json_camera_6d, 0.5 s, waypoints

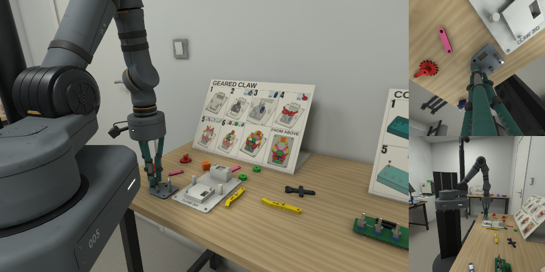R -151 127 749, 4 94 35, 83 16 -53, 14. Base. Camera 399, -4 -94 -34
{"arm": {"position": [-0.151, 0.127, 0.749], "rotation": [0.557, -0.309, 0.771, 0.830, 0.161, -0.534], "gripper": 0.014}, "base": [0.000, 0.000, 0.000]}

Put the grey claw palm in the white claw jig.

{"arm": {"position": [-0.124, 0.094, 0.732], "rotation": [0.769, -0.254, 0.586, 0.637, 0.241, -0.732], "gripper": 0.000}, "base": [0.000, 0.000, 0.000]}
